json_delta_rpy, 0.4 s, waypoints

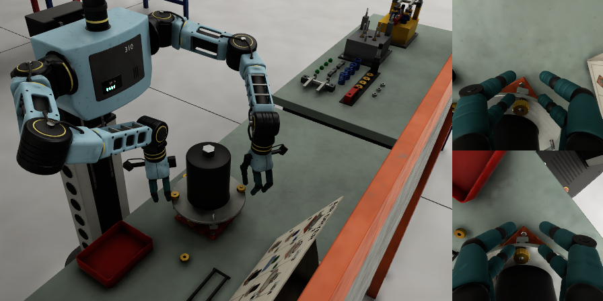R 334 -92 109, 4 4 -100, -70 72 0, 30, tips 18 -23 131, 19 23 131, -19 23 131, -19 -26 132. L 541 98 108, -3 -5 -100, 86 -50 0, 30, tips 19 23 131, 19 -23 131, -19 -26 132, -19 23 131. Base. Camera 971 -743 953, -43 67 -61, 83 56 3

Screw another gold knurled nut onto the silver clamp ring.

{"right": {"position": {"x": 37.1, "y": 3.7, "z": -1.4}, "rotation": {"roll": -0.1, "pitch": 0.3, "yaw": 0.0}, "index": {"index_x": 0.0, "index_y": 0.3, "index_z": 0.1}, "middle": {"middle_x": 0.0, "middle_y": 0.1, "middle_z": -0.1}, "ring": {"ring_x": 0.0, "ring_y": 2.8, "ring_z": -0.3}}, "left": {"position": {"x": -38.4, "y": -13.6, "z": -0.1}, "rotation": {"roll": 0.1, "pitch": -0.2, "yaw": -0.1}, "thumb": {"thumb_x": 0.0, "thumb_y": 0.4, "thumb_z": 0.0}, "index": {"index_x": 0.0, "index_y": 0.1, "index_z": 0.1}, "middle": {"middle_x": 0.0, "middle_y": 3.0, "middle_z": -1.0}, "ring": {"ring_x": 0.0, "ring_y": 0.5, "ring_z": 0.0}}, "base": {"forward": 0.2, "left": 0.0, "turn_left": 0.0}}
